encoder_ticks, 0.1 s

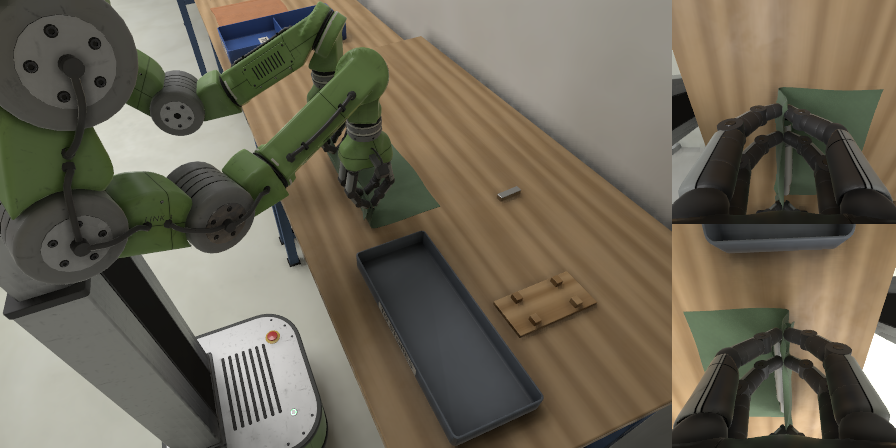R joints -25 -25 71 62 129 136 -27, 422 -39 919, 0 0 -100, -100 -1 0, 0, tips 19 -8 146, 18 8 146, -18 7 146, -18 -9 146. L joints -8 -23 54 84 116 152 -55, 421 151 920, 0 1 -100, 100 1 0, 0, tips 17 5 146, 18 -9 147, -18 -7 146, -18 6 147. Torso joints 775. Base. Camera 203 -609 1498, 18 66 -73, 94 -34 -8
1765,1763,2851,2748,3512,3601,1740,0,19,-8,146,18,8,146,-18,7,146,-18,-9,146,1955,1782,2661,3000,3371,3774,1423,0,17,5,146,18,-9,147,-18,-7,146,-18,6,147,775,0,0,2048

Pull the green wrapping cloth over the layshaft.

1772,1795,2827,2732,3524,3583,1746,0,19,-6,145,18,4,144,-18,4,144,-18,-6,145,1958,1815,2635,2988,3387,3755,1436,0,18,-28,123,18,36,112,-18,37,111,-18,-39,110,775,0,0,2048
